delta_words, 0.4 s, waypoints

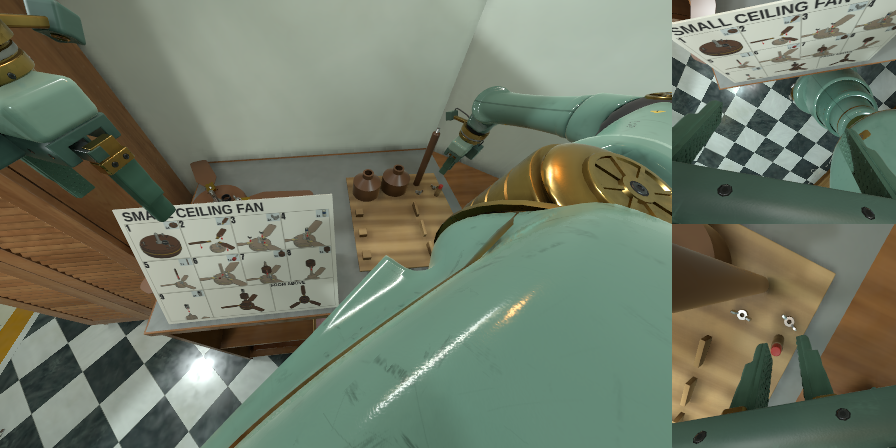R 357 484 569, -11 99 10, 74 1 68, 24. L -248 188 173, 0 100 0, 96 0 -29, 110. Base. Head -46 54. Camera 1397, 0 81 58, 100 0 0

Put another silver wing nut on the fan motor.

R left 4 down 88 away 12 tipaway 0 L right 0 tipaway 0 B500500500
